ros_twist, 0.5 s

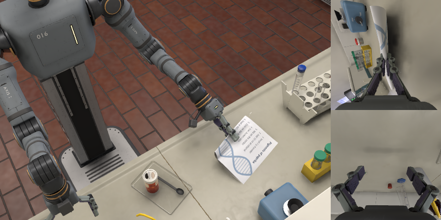R 642 -217 1016, 27 0 -96, 0 100 0, 106. L 619 363 942, 79 21 -57, -55 -14 -82, 2. Camera 1173 -160 2029, -56 28 -78, 53 84 -8

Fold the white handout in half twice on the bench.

right_twist: {linear: {x: 0.000, y: 0.000, z: 0.000}, angular: {x: 0.00, y: 0.00, z: 0.00}}
right_gripper: {position: 0.106}
left_twist: {linear: {x: -0.014, y: -0.004, z: -0.021}, angular: {x: 0.00, y: 0.00, z: 0.00}}
left_gripper: {position: 0.000}
